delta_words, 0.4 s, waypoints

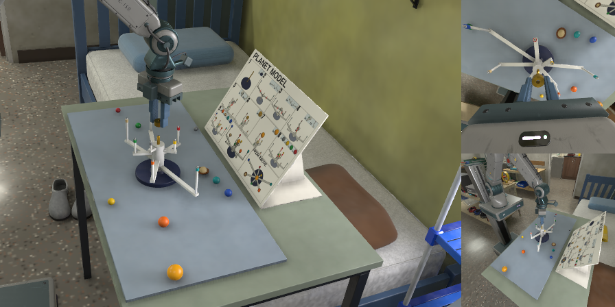R -124 679 1147, -1 100 0, 80 1 -60, 25. Base. Camera 865, 5 56 83, 100 -9 0

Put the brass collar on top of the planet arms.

R left 1 down 25 near 1 close 10 B500500500
